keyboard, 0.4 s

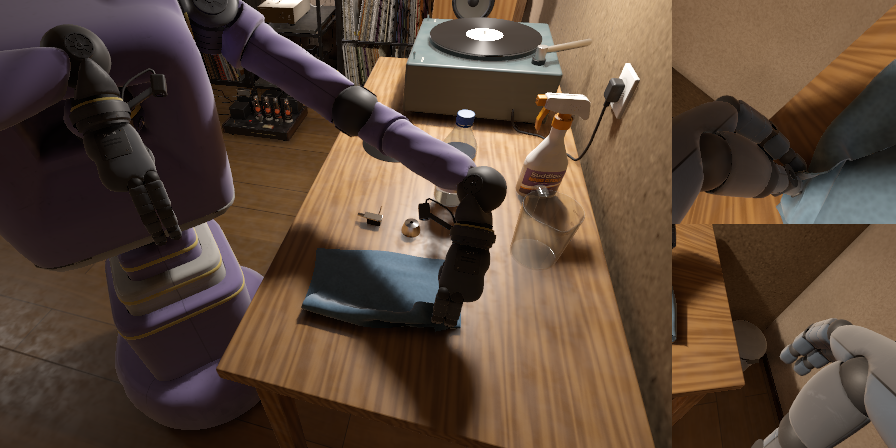R -255 346 400, 0 100 0, 48 0 -88, 83, tips 17 -11 104, 26 92 107, 7 92 107. L 147 536 348, -7 98 -18, 30 20 93, 0, tips 16 -36 107, 26 -45 108, 7 -45 108. Camera 566, -3 69 72, 100 4 0

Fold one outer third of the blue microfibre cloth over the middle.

L> a14 r14 s22 i4 l1
